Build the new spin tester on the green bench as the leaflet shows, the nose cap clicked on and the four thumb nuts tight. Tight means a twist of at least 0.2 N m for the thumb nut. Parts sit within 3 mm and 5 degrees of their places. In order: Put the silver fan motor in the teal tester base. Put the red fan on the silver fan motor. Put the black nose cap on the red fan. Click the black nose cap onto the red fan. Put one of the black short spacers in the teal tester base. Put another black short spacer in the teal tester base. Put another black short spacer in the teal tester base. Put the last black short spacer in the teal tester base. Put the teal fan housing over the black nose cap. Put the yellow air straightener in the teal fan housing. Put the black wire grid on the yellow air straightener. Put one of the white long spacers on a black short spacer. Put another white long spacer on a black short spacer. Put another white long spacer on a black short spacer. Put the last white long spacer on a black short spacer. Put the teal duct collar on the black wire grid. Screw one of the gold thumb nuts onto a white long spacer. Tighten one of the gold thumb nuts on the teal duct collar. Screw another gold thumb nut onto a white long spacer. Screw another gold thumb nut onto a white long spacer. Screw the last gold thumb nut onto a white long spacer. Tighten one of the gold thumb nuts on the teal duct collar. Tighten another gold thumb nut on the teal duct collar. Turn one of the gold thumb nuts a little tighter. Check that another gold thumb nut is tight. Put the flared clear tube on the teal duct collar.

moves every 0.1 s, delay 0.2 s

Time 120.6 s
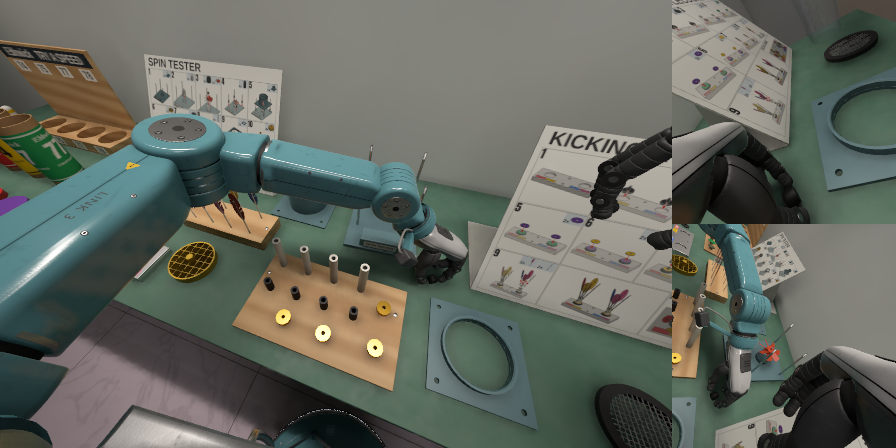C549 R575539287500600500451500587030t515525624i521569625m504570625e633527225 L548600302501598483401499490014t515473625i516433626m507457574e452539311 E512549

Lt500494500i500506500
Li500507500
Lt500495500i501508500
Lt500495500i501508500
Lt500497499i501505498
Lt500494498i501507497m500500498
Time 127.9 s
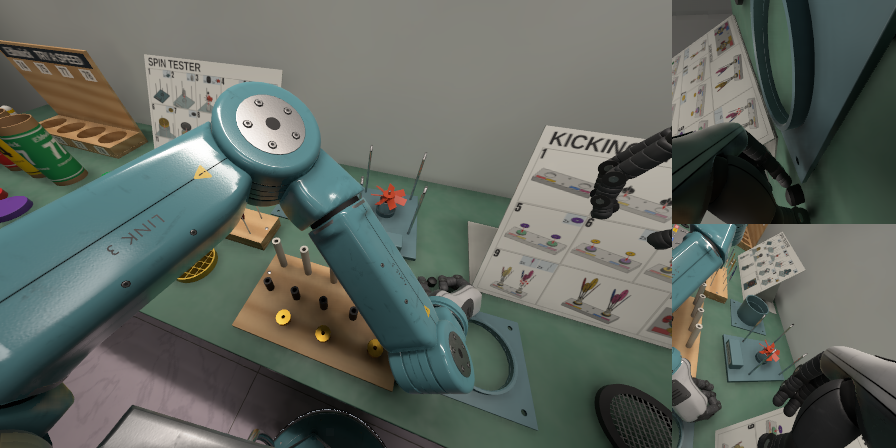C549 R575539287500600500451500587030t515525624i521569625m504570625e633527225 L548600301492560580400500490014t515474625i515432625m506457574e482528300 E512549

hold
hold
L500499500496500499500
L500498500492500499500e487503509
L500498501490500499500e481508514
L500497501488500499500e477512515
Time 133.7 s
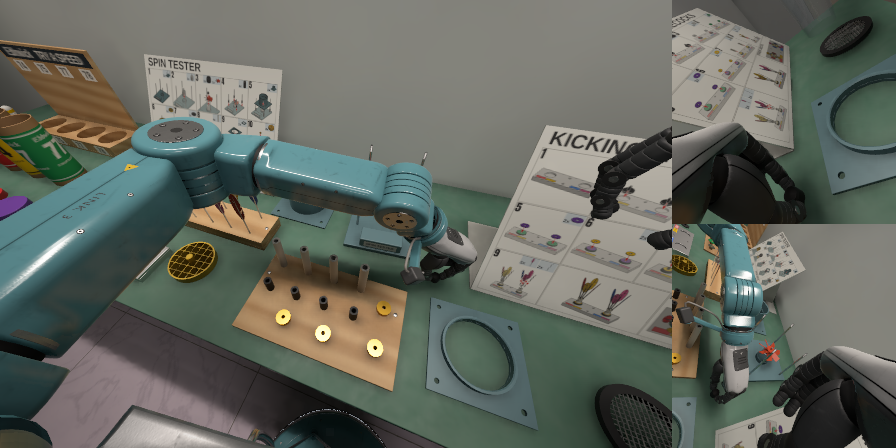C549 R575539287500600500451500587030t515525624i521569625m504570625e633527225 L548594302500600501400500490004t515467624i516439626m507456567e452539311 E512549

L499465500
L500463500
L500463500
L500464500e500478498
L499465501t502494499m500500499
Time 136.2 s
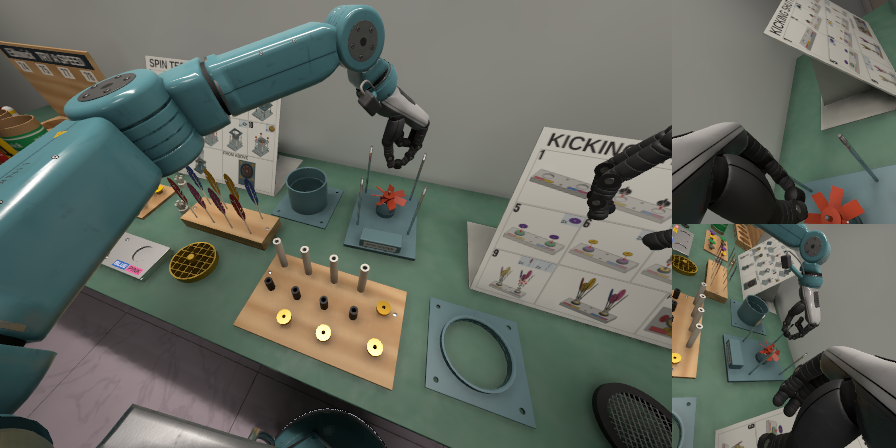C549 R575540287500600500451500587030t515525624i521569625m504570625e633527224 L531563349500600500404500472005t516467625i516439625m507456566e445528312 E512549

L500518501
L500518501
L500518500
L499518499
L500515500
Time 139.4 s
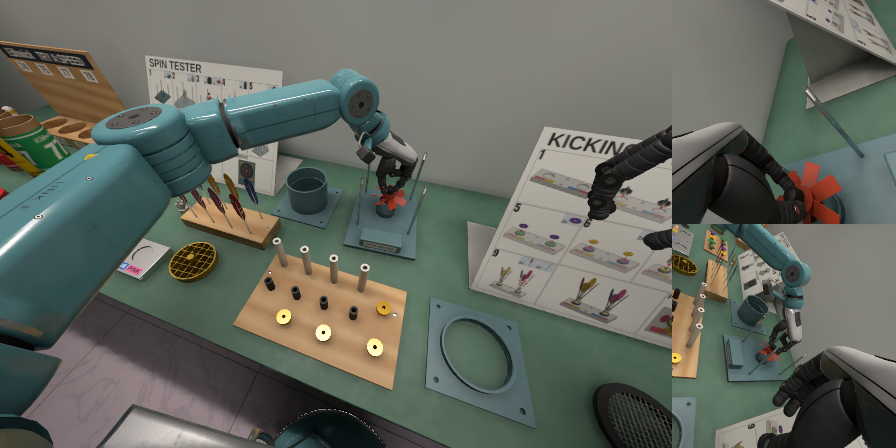C549 R575539287500600500451500587030t515525624i521569625m504570625e633527224 L530581349497600501404498472004t515466624i515439626m507456566e444537312 E512549

hold
hold
Lt500497499i500503499
Lt500499500i500501500
Lt500501500i500499500
Lt500502500i500498500
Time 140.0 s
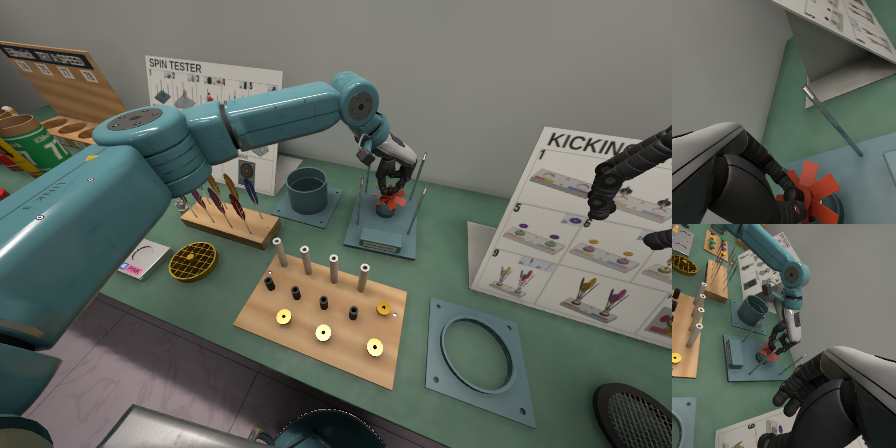C549 R575539287500600500451500587030t515525624i521569625m504570625e633527224 L530582349497600501404498472004t515467624i515439626m507456566e444537312 E512549

Lt500502500i500498500
Lt500503500i500497500
Lt500506500i499495500m500500502
Li500496500m500502504
Lm500502504
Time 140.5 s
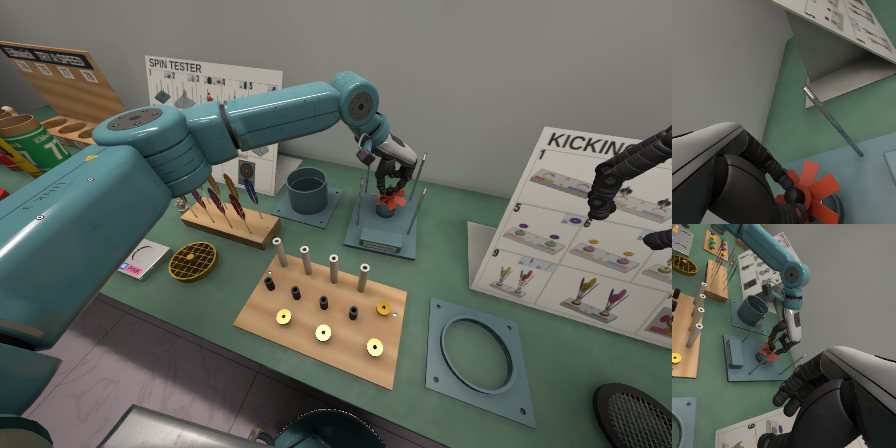C549 R575539287500600500451500587030t515525624i521569625m504570625e633527224 L530582349497600501404498472008t515470624i515436626m507456566e444537312 E512549

Lm500501504
hold
Lt501500500
Lm500499502
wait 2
Lm499499501
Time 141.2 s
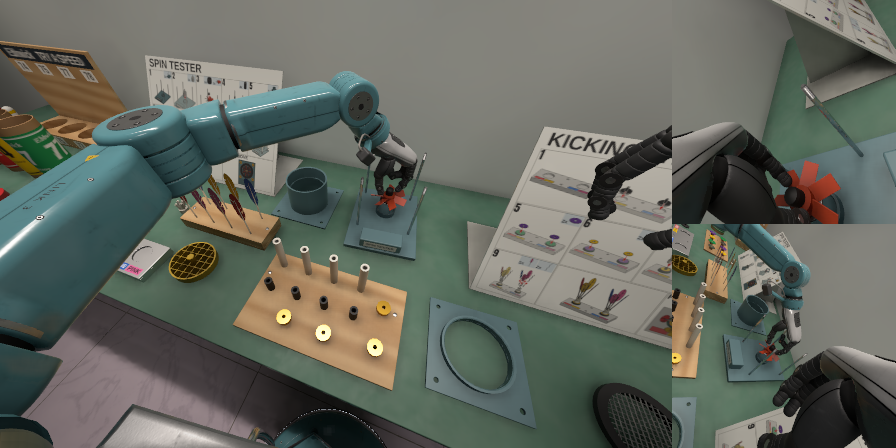C549 R575539287500600500451500587030t515525624i521569625m504570625e633527224 L530582349497600501404498472015t515474624i515432626m507458573e444537312 E512549

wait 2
L500494500
L500488500
L500486500
L500489501e501491501
L501493501
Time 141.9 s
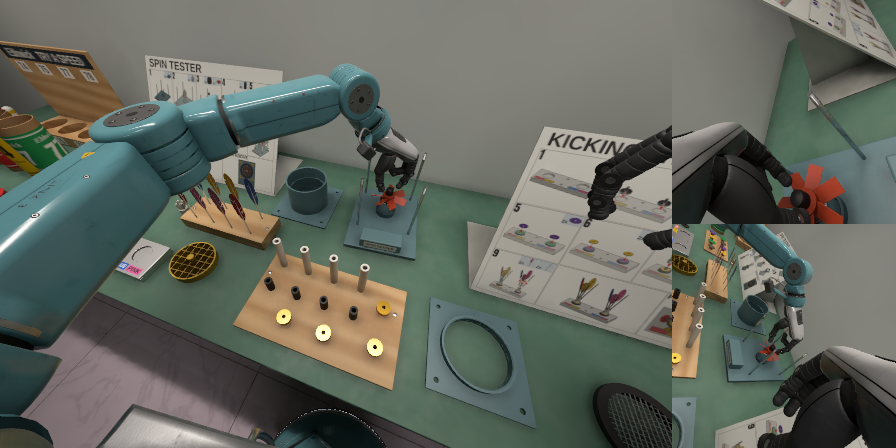C549 R575539287500600500451500587030t515525624i521569625m504570625e633527224 L530579349497600502404498472015t515474624i515432626m506457574e444536313 E512549

hold
hold
hold
hold
Lt504498500i500498500m500500501
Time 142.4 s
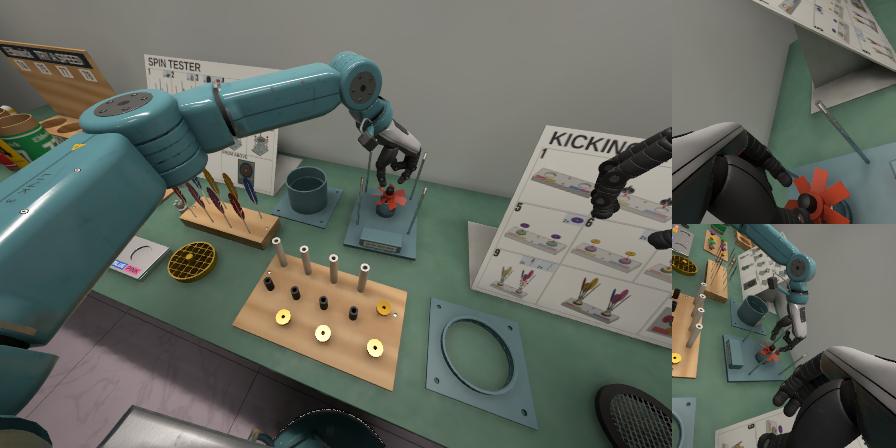C549 R575539287500600500451500587030t515525624i521569625m504570625e633527225 L530576349497600501404498472015t515474624i516432626m506457574e444533312 E512549

Lt527487498i500482500m500500514
Lt546467486i502451491m498471546
Lt545449469i508439480m497418543
Lt520442457i508451476m499399512
Lt495452463i508476483m501426485
Lt488473478m501469482
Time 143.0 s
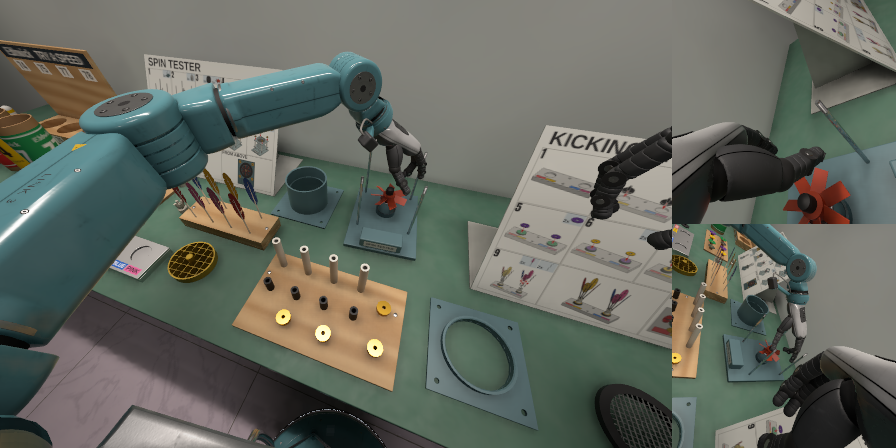C549 R575539287500600500451500587030t515525624i521569625m504570625e633527225 L530576349497600501404498472030t568434604i520375614m503402627e444533312 E512549

Lt492491493i501502501m500493494
Lt497506506i494522517m499520512
Lt493521513i491555526m499568515
Lt483535512i493577519m501596482
Lt471544501i498562506m502575454
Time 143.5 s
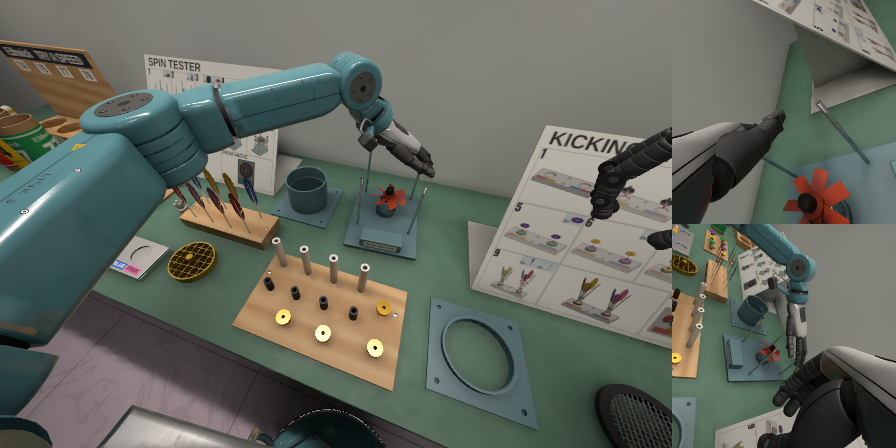C549 R575539287500600500451500587030t515525624i521569625m504570625e633527225 L531576349497600502404498472016t558402580i521374614m504366617e444533312 E512549

Lt473537493i500533498m503533456
Lt482522494
Lt492509496i500504499m500501494
Lt497503498i501504499m500500497
L499500500500500499500t498502499i501504499
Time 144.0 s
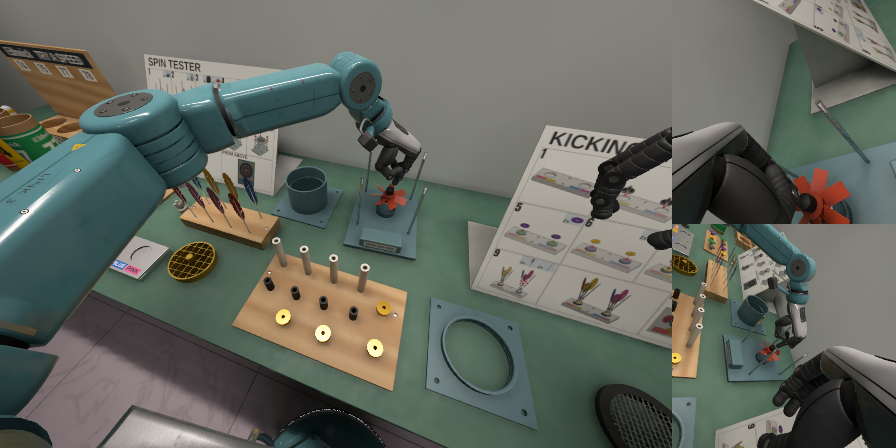C549 R575539287500600500451500587030t515525624i521569625m504570625e633527225 L530576349497600501404498472000t525453583i516446626m506456576e444533312 E512549

L498500500501500496500t498502499
L496501499502500494500i500503499
L495502499502500493500t499501499
L496502499502500492500
L496502499502500492500
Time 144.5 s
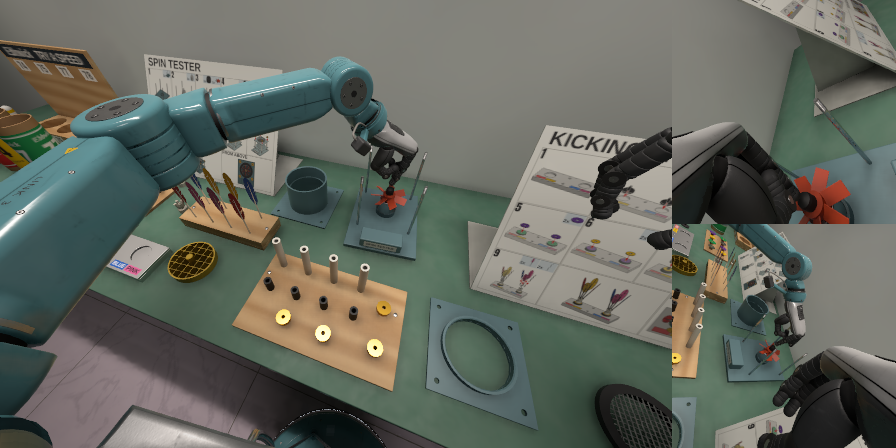C549 R575539287500600500451500587030t515525624i521569625m504570625e633527225 L530576349503600504404504472000t522456581i517452625m506456574e441534312 E512549

L496502498501500493500
L496502498501501494500
L498501499501501496500
L499501500501500498500
L500500500
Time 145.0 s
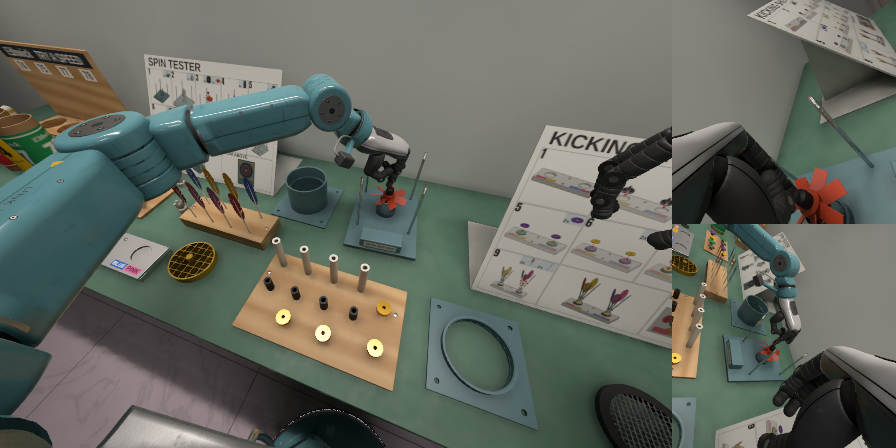C549 R575539287500600500451500587030t515525624i521569625m504570625e633527225 L528577348516598507405517473000t521456580i517452625m506456574e432538312 E512549

hold
hold
L502500501
L505500502
L505501501
L503501501
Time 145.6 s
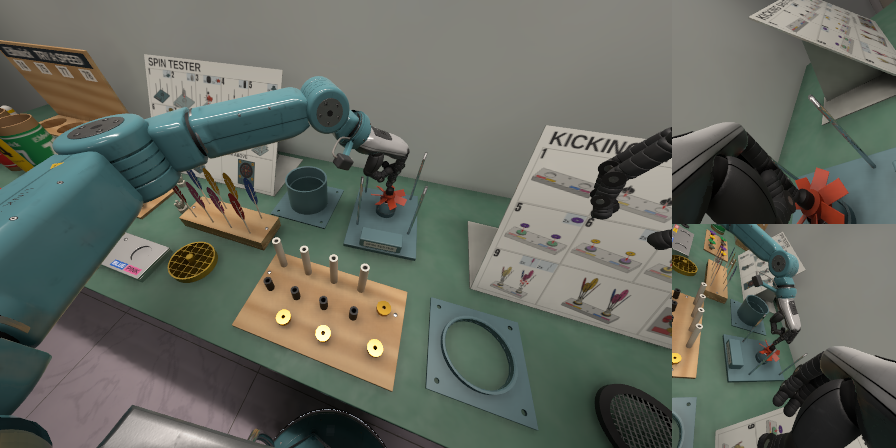C549 R575539287500600500451500587030t515525624i521569625m504570625e633527225 L529577349517598507406518473000t521456580i517452625m506456574e431539312 E512549

L501501501
hold
L500502500
hold
L500502500
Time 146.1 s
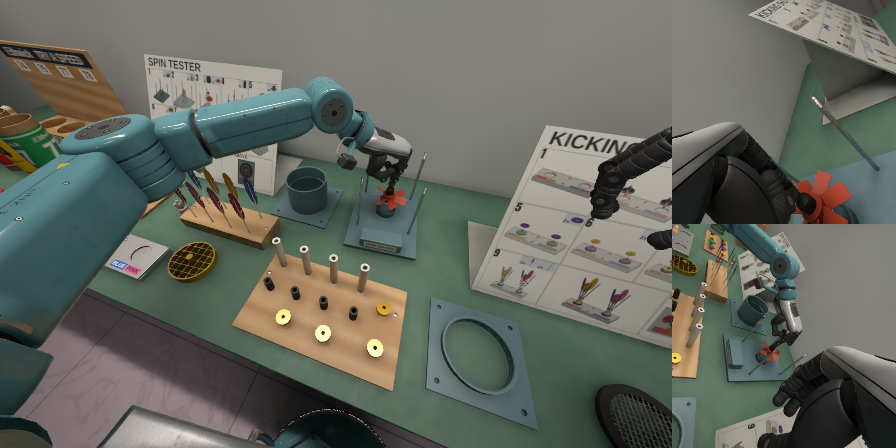C549 R575539287500600500451500587030t515525624i521569625m504570625e633527225 L530577349517598507406518473000t521456580i517452625m506456574e433539312 E512549

hold
L500502500
L500502500
L500502500
hold
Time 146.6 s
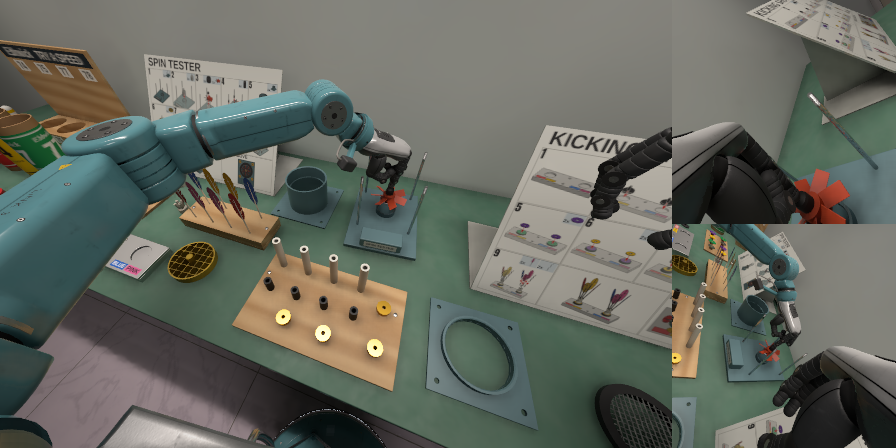C549 R575539287500600500451500587030t515525624i521569625m504570625e633527225 L530578349517598507406518473000t521456580i517452625m506456574e433540312 E512549

L500503500
hold
hold
L500504500
hold
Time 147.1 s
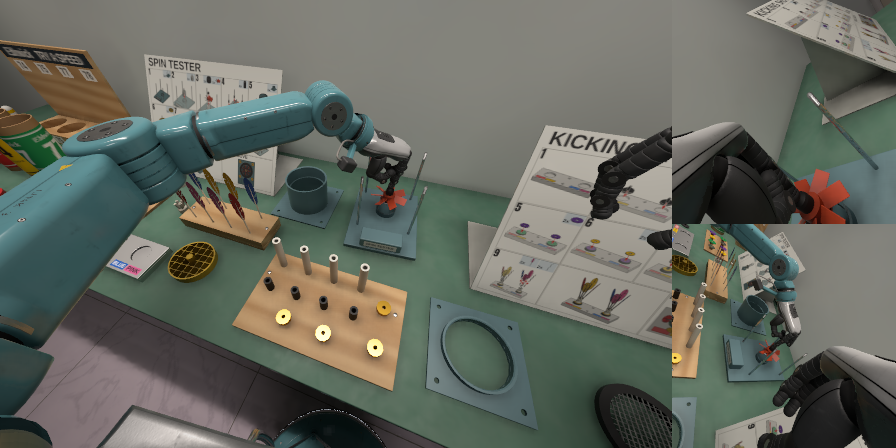C549 R575539287500600500451500587030t515525624i521569625m504570625e633527225 L530578349517598507406519473000t521456580i517452624m506456574e433540312 E512549

L499505500
Li500499500
L499506500
Li500501500
Li500498501
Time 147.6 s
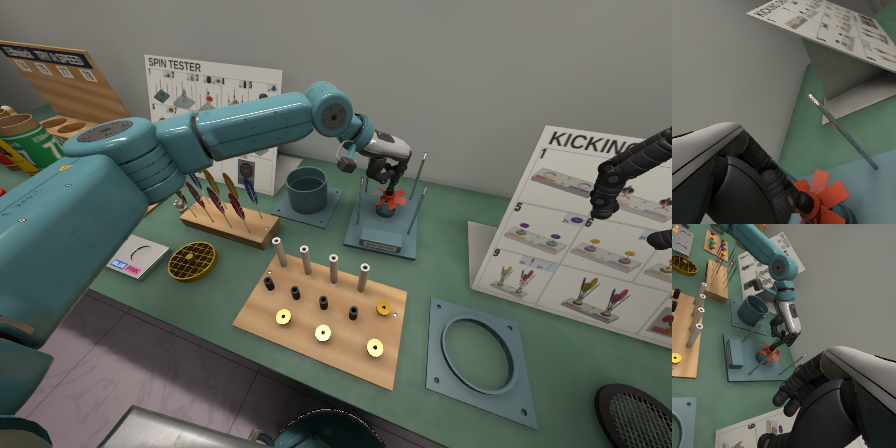C549 R575539287500600500451500587030t515525624i521569625m504570625e633527225 L530578349518598508406519473000t521456580i517452625m506456574e433540312 E512549

hold
Li500501500
Li500502499
hold
Li500502499
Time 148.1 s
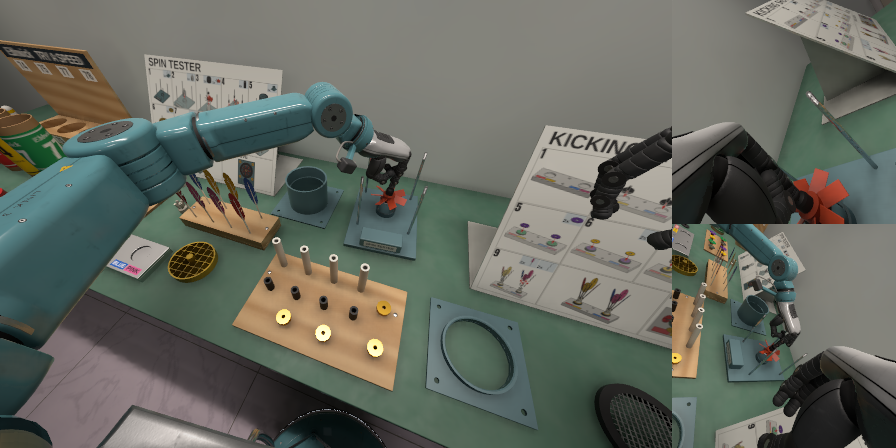C549 R575539287500600500451500587030t515525624i521569625m504570625e633527225 L530578349518598507406519473000t521456580i517451625m506456574e433540312 E512549

Li501504499
L498506500
Li500503499
Li500502499
hold
L498507500i500499500
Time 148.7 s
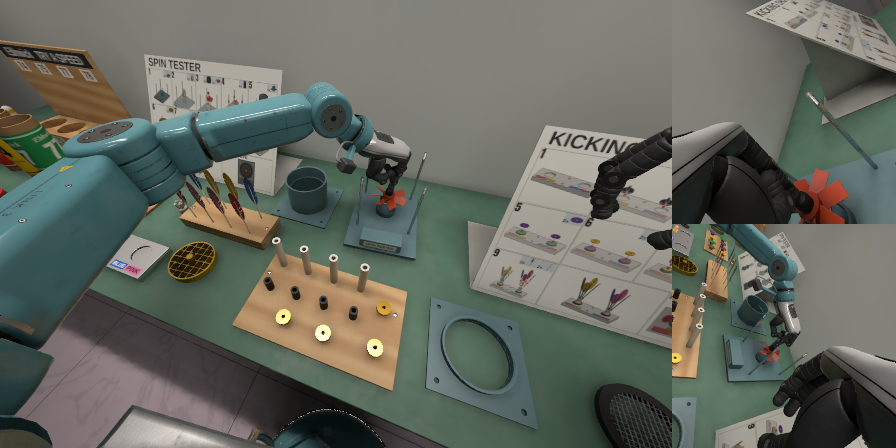C549 R575539287500600500451500587030t515525624i521569625m504570625e633527225 L530578349518598508406519473000t521456580i517453624m506456574e433541312 E512549

Li500501500
hold
Li500499500
hold
Li500501500
